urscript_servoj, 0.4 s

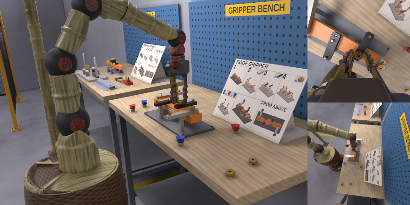R joints -6 -2 25 95 0 62 -27, 533 55 125, 0 0 -100, 54 -84 0, 36. Torso joints 80. Base. Camera -117 -1114 521, 39 88 -29, 90 -43 -8
servoj([-0.1067, -0.0291, 0.4303, 1.6645, 0.0003, 1.0769, -0.4639])
rq_move(186)
set_torso([0.080])
set_base([0.000, 0.000, 0.0000])

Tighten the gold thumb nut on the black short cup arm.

servoj([-0.1060, -0.0312, 0.4311, 1.6667, 0.0041, 1.0748, -1.4068])
set_base([0.000, 0.000, -0.0001])
